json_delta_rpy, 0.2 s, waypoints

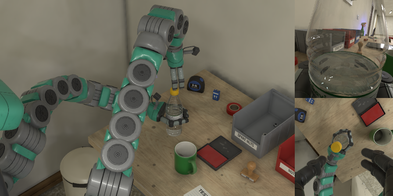R 627 -232 304, 15 -1 -99, -85 -52 -12, 62, tips 0 -40 145, 12 39 147, -12 39 147. L 658 -264 95, 0 -100 0, -100 0 0, 0, tips 0 9 142, 12 -5 142, -12 -5 142. Camera -618 -692 1362, 69 31 -65, 40 -92 -2

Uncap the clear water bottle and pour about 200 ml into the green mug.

{"right": {"position": {"x": 4.6, "y": 2.0, "z": -10.0}, "rotation": {"roll": 0.7, "pitch": 1.3, "yaw": -1.7}, "grip": 0.46, "thumb": {"thumb_x": 0.0, "thumb_y": 0.9, "thumb_z": 0.0}, "index": {"index_x": 0.0, "index_y": -2.0, "index_z": 0.0}, "middle": {"middle_x": 0.0, "middle_y": -2.0, "middle_z": 0.0}}, "left": {"position": {"x": -4.5, "y": 0.2, "z": -4.0}, "rotation": {"roll": 0.3, "pitch": -0.1, "yaw": -0.2}, "thumb": {"thumb_x": 0.0, "thumb_y": -18.5, "thumb_z": -9.3}, "index": {"index_x": 0.0, "index_y": 7.2, "index_z": -2.1}, "middle": {"middle_x": 0.0, "middle_y": 7.2, "middle_z": -2.1}}}
